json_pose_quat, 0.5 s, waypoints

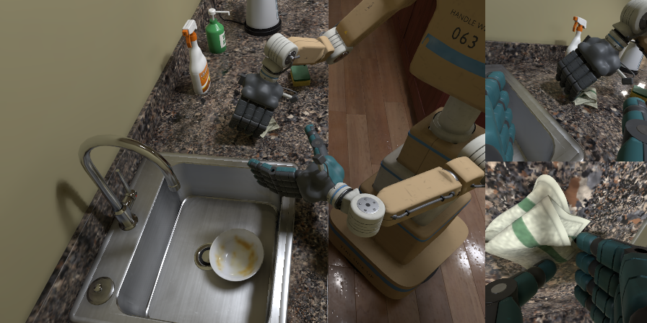R 558 -408 912, 42 -15 -89, 65 74 18, 26, tips 0 -28 180, 43 24 184, 14 24 184, -14 24 184, -43 24 184. L 591 -168 991, 0 -99 -11, -97 -2 23, 156, tips 0 97 180, 43 -93 183, 14 -93 183, -14 -93 183, -43 -93 183. Camera 974 258 1650, -32 -56 -77, -81 58 -8
{"right": {"position": [0.558, -0.408, 0.912], "rotation": [0.230, 0.361, 0.904, 0.007], "gripper": 0.026, "thumb": [0.000, -0.028, 0.180], "index": [0.043, 0.024, 0.184], "middle": [0.014, 0.024, 0.184], "ring": [-0.014, 0.024, 0.184], "little": [-0.043, 0.024, 0.184]}, "left": {"position": [0.591, -0.168, 0.991], "rotation": [0.524, 0.582, -0.464, 0.414], "gripper": 0.156, "thumb": [0.000, 0.097, 0.180], "index": [0.043, -0.093, 0.183], "middle": [0.014, -0.093, 0.183], "ring": [-0.014, -0.093, 0.183], "little": [-0.043, -0.093, 0.183]}}

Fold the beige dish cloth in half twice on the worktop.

{"right": {"position": [0.558, -0.407, 0.911], "rotation": [0.235, 0.350, 0.907, -0.018], "thumb": [0.000, -0.027, 0.180], "index": [0.043, 0.024, 0.183], "middle": [0.014, 0.024, 0.183], "ring": [-0.014, 0.024, 0.183], "little": [-0.043, 0.024, 0.183]}, "left": {"position": [0.591, -0.167, 0.991]}}
